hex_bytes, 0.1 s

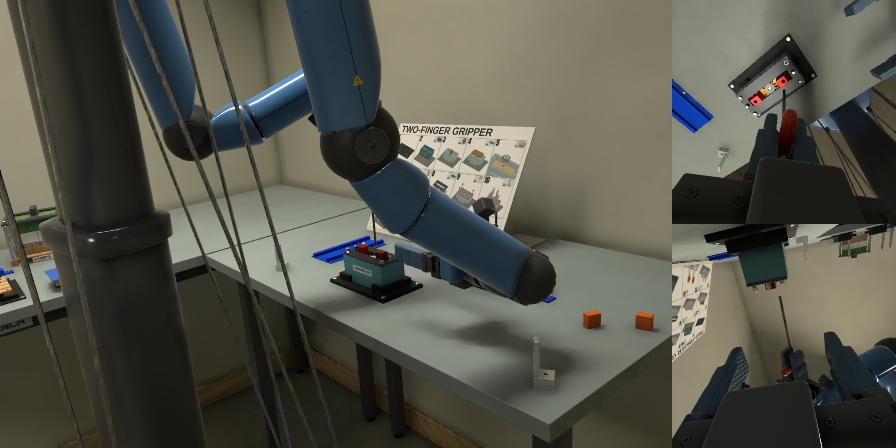R 116 318 943, -56 0 83, -83 0 -56, 80. L 41 223 1056, 0 100 0, -20 0 -98, 16. Base. Camera 1238, -3 27 96, 99 10 0

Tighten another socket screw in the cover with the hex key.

8008008008008008002567EC7A67FA7FF8025AFE83800800800
